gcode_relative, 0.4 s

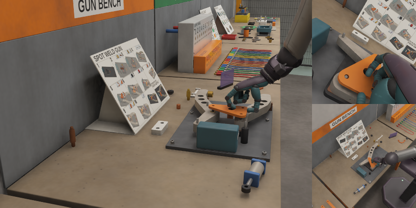R 392 213 74, 13 15 -98, 99 2 13, 21, tips 17 22 107, 16 73 108, 7 45 63, -10 43 56, -22 41 51. Base. Camera 293 1368 487, 31 -90 -32, -95 -32 -1

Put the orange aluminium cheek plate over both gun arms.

G91 G1 X0.7 Y0.0 Z-9.5 A0.7 B0.1 C0.0 S5.9
